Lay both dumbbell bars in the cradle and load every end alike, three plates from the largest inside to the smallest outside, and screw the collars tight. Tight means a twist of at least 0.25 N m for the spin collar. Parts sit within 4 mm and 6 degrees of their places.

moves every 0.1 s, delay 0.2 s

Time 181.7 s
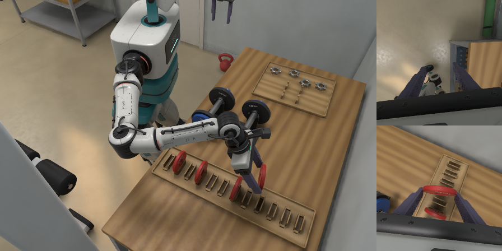C549 R553711374545589492482501402088e449667381 L540708620500600500592500460075e479671652

R491499517500482500500
R491499517500482500500
R490499516500483500500
R490498516500483500500
R490497516500482500500
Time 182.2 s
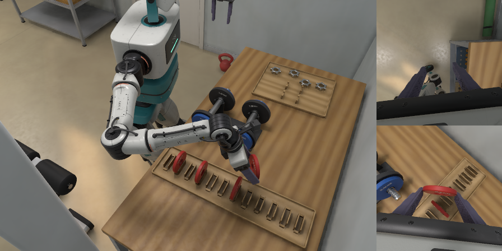C549 R548711383546589508516501401088e444668381 L540708620500600500592500460075e479671652

R490497516500482499500
R490498516500483499500
R490499516500483500500
R490499516500482500500
R490499516500482500500
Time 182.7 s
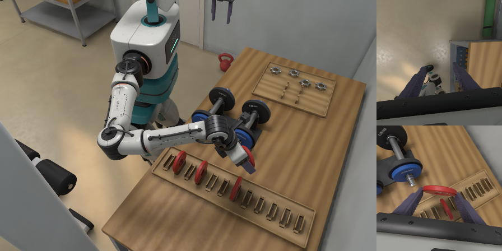C549 R543710392541588523548500412088e442668381 L540708620500600500592500460075e479671652

R490499516500482500500
R491500515501482500500
R492502513501483500500
R493503511500483500500
R493504511500484499500
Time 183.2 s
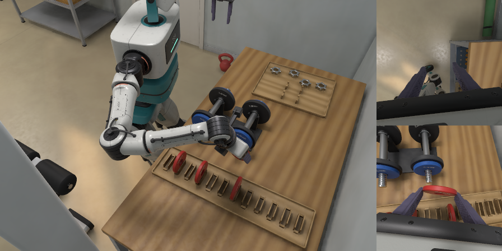C549 R538711401530588536575501434088e444669381 L540708620500600500592500460075e479671652

R494511513500490499500e500499500
R495519513500496500500e496500499
R498525510e497503500
R501527506e499505500
R502522504
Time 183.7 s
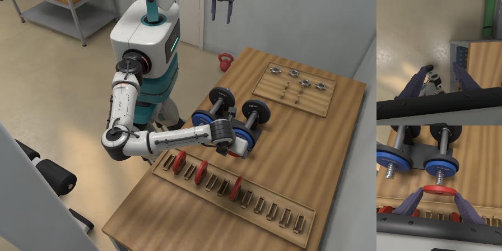C549 R535720407524588540585500448088e444669381 L540708620500600500592500460075e479671652

R501515503
R500506502
hold
hold
hold
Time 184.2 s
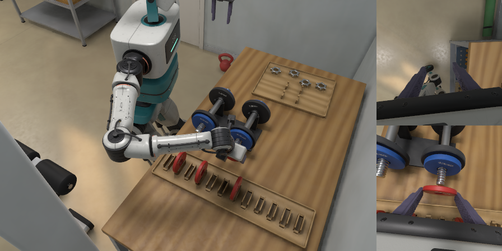C549 R536728409524588540585501448088e444671381 L540708620500600500592500460075e479671652

hold
R500499501
R500499503
R501499504
R501499504
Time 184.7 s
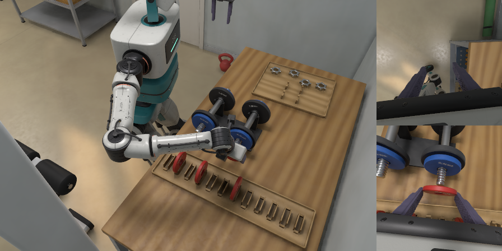C549 R536728409524588540585501448088e444671381 L540708620500600500592500460075e479671652

R502499504
R502498504
R502498504
R502498505
R502498505
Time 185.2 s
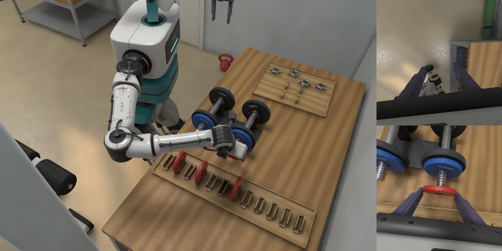C549 R537728411524588540585501448088e445671381 L540708620500600500592500460075e479671652

R502498504
R502498504
R503498505
R503498505
R502499505
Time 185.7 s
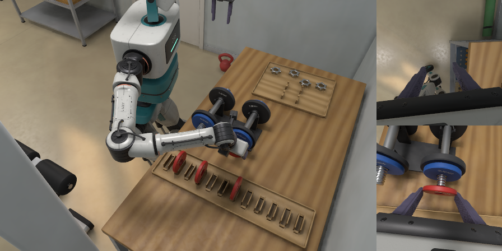C549 R538728414524588540585501448088e447671381 L540708620500600500592500460075e479671652

R502499505
R502499505
R502498505
R502498505
R503499505
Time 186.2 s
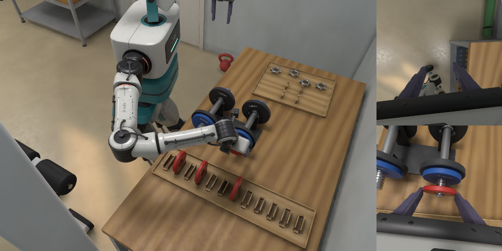C549 R540728416524588540585501447088e449672381 L540708620500600500592500460075e479671652

R503499505
R503498504
R503498504
R503498504
R502498504
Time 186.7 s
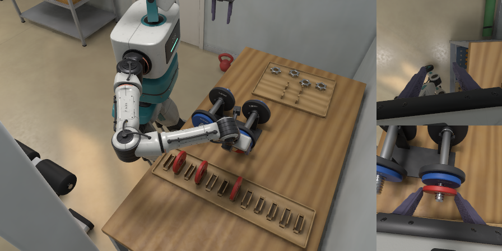C549 R542728419524588540585501448088e451672381 L540708620500600500592500460075e479671652

R502498504
R502498505
hold
hold
R500499500
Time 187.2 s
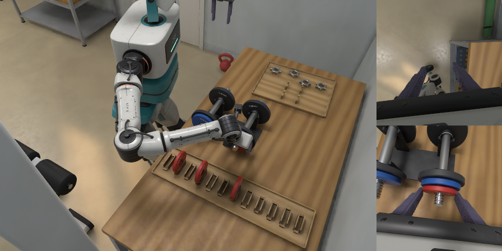C549 R543728421524589540585501448088e452672381 L540708620500600500592500460075e479671652

hold
hold
R500498502
hold
R500498502
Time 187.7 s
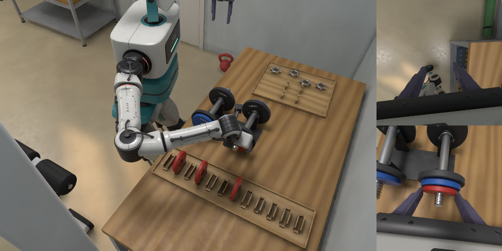C549 R543728421524588540585501447088e452672381 L540708620500600500592500460075e479671652

hold
hold
R501499502500499500514
R501499502500499500513
hold
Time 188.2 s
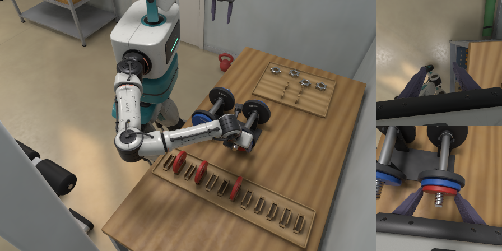C549 R543728421524589540585501448088e453672381 L540708620500600500592500460075e479671652

R500500502
hold
R499501501501500500497
hold
R500501500
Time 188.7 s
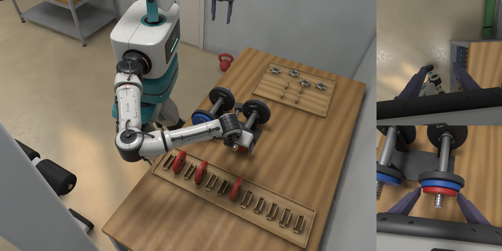C549 R543728422524588540585501448099e453672381 L540708620500600500592500460075e479671652

hold
hold
hold
R500500500500500500505
hold
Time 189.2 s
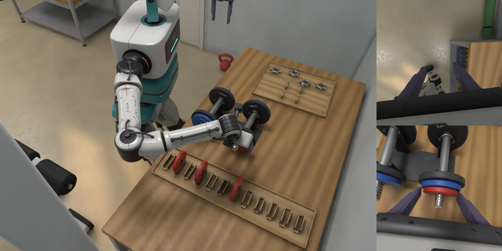C549 R543728422524588541585501448099e453672381 L540708620500600500592500460075e479671652

hold
R500500500500500500497
hold
R500498499
R498493495500500500507
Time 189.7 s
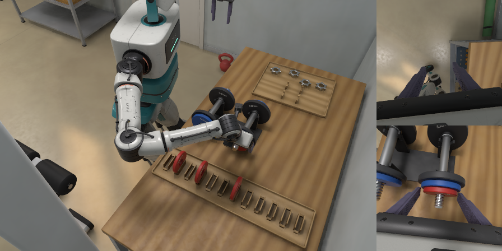C549 R543728422524588541585501448104e453672381 L540708620500600500592500460075e479671652

R496488492
R495485491
R494482490
R493477488e494491499 Le500500501
R492476486499501500505
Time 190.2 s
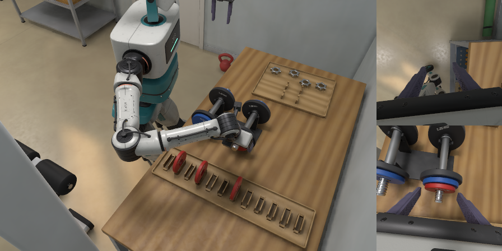C549 R541721418524588541585501448101e450671381 L540708620500600500592500460075e479671652

R493480485499505500500
R494488486500510501497
R496494488500514501500
R497497489500517501500
R497498489500518501500
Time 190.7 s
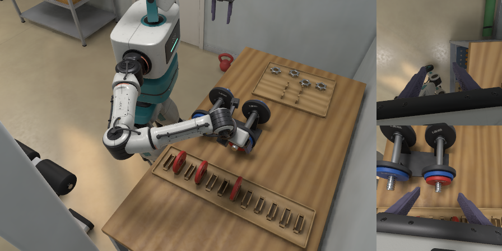C549 R537712410529589536577501436103e444668381 L540708620500600500592500460075e479671652

R496499489500517501500
R496500488500517500500
R497501488500518500500
R496501488500518501500
R496500488500517501500
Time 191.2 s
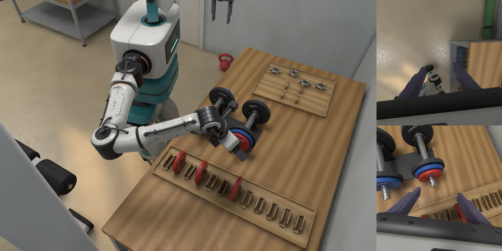C549 R535712404539589524551501414103e436668381 L540708620500600500592500460075e479671652

R496500488500517501500
R496500487499517501500
R496501487499517501500
R496501487500517501500
R496500488500517500500
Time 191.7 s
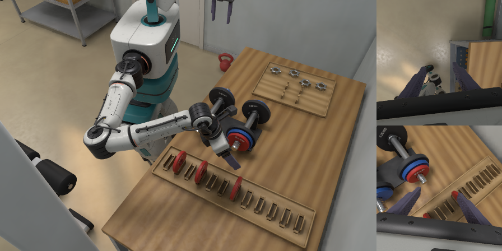C549 R533712397543590510519501402103e431668381 L540708620500600500592500460075e479671652

R495500488500518500500
R495501488500518501500
R495502488499517501500
R496502488499517501500
R496502488500518501500
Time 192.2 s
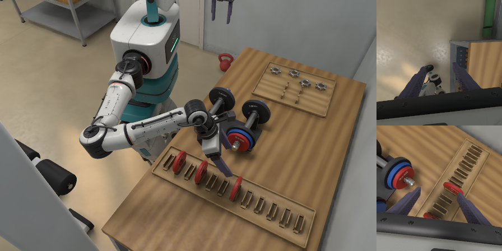C549 R530713390543590495485501401103e429668382 L540708620500600500592500460075e479671652

R497503490500517501500
R498504491500516501500
R499506491500515500500
R500511490500511500500
R503519488500505501500
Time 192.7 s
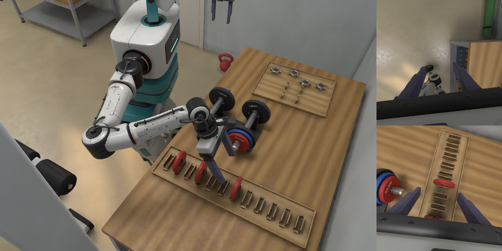C549 R528715384538591481454501411103e431668381 L540708620500600500592500460075e479671652

R507525488
R511528492
R512526495
R510521496
R507517496
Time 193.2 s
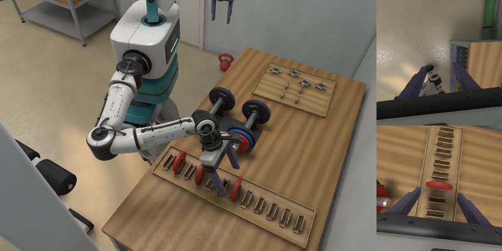C549 R533728379536591480451500413103e434670381 L540708620500600500592500460075e479671652

R505513497
R504512497
R504511497
R503508497
R501504499
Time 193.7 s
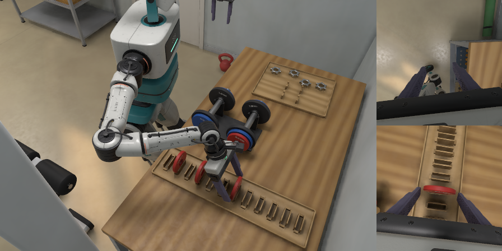C549 R536736377536591480451500413103e437671381 L540708620500600500592500460075e479671652

R500501500
hold
R500500500500500500460
R500500500500500500460
R500500500500500500460
